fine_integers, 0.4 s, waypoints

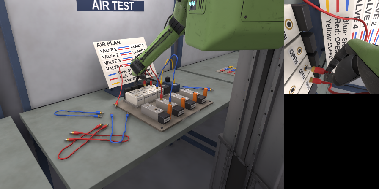R 107 -709 990, -67 -48 -58, 56 -83 3, 0, tips 19 38 125, 21 57 126, 6 34 92, -11 46 115. Base. Camera 303 397 1361, -15 -91 -39, -99 16 0
10680,-70892,98957,24436,7300,-12524,0,1929,3793,12477,2081,5653,12584,553,3360,9159,-1136,4569,11484,0,0,0

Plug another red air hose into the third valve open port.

10504,-70794,98649,24605,6988,-12625,0,1931,4037,12473,2064,5381,12572,557,3320,9134,-1138,4581,11487,19,0,2
